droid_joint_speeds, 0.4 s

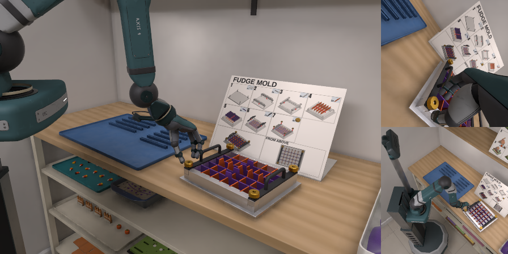R joints -16 43 133 -37 -25, 487 125 933, 18 -21 -96, 81 58 2, 34, tips 15 23 124, 24 71 125, 6 71 125. Torso joints 780. Base. Camera 437 -696 1309, 6 94 -33, 100 -7 0

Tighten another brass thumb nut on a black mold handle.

[-0.03, 0.14, -0.06, -0.09, -0.16, 0.75, 0.000, 0.012, 0.000, 0.000, -0.012, 0.001, 0.000, -0.010, 0.000, 0.000, 0.000, 0.000, 0.000]
